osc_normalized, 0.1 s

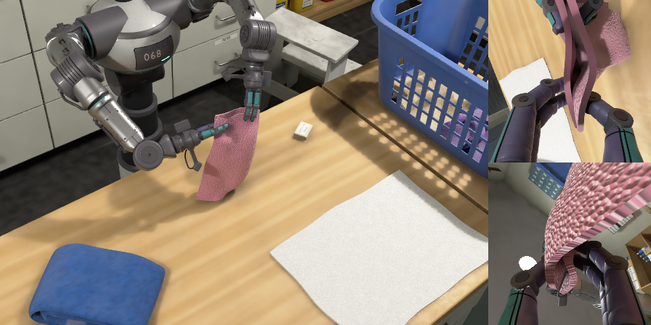R 463 -45 197, 21 97 14, -72 25 -64, 3, tips 0 -8 98, 8 7 98, -8 5 98. L 478 11 210, 38 -38 -85, -76 39 -51, 2, tips 0 9 97, 8 -5 96, -8 -3 97. Camera 1234 -649 1076, -53 46 -71, 61 79 5

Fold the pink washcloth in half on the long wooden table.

[-0.067, 0.030, 0.051, 0.026, 0.017, 0.025, 1.00, 0.000, 0.000, 0.000, 0.000, 0.000, 0.000, 0.000, 0.000, 0.000, -0.067, 0.027, 0.053, 0.028, 0.006, 0.026, 1.00, 0.000, 0.000, 0.000, 0.000, 0.000, 0.000, 0.000, 0.000, 0.000]
